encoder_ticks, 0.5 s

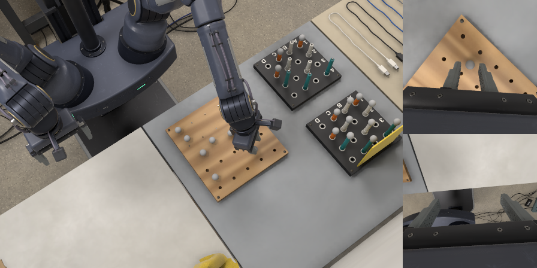R joints -11 4 4 94 -20 87 16, 385 -225 1059, 0 0 -100, 0 -100 0, 110. L joints -12 42 -7 81 -34 54 61, 589 213 863, 19 18 -97, 61 -79 -3, 32. Torso joints 430. Base. Camera 939 -141 2063, -36 19 -92, 56 83 -5
1928,2094,2092,3119,1825,3040,2234,110,1916,2527,1967,2966,1666,2660,2744,32,430,0,0,2048

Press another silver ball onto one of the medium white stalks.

1927,2094,2092,3119,1824,3040,2234,110,2031,2576,2068,2829,1779,2811,2487,32,430,0,0,2048
